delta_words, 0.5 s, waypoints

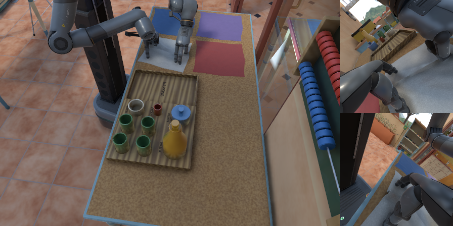R -99 821 1008, 0 100 0, 20 0 98, 96, tips 17 -7 124, 29 102 124, 6 111 124, -13 40 67. L 57 821 973, 0 100 0, 21 0 98, 96, tips 17 6 124, 29 -102 125, 6 -113 123, -13 -40 67. Base. Camera 836, 0 81 59, 100 0 0

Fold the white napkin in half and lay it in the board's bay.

R down 2 near 1 tipaway 0 close 36t500521502i499489502m500485502r500500495 L right 1 down 2 away 1 tipaway 0 close 52t501468501i499516503m500523503r500500494 B500500500
